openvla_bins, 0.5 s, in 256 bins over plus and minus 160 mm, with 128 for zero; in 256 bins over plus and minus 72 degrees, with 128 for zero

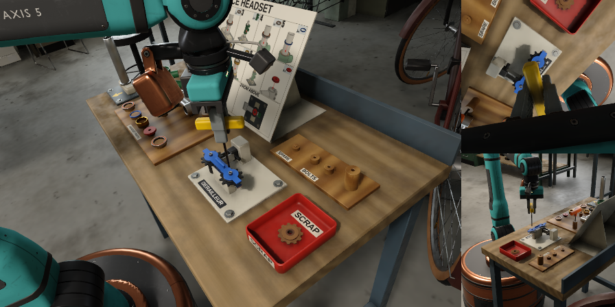R -15 -38 548, 14 76 64, -15 65 -74, 15. Camera 1291, -15 -76 -64

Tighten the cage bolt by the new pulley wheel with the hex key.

129 135 135 128 128 128 0
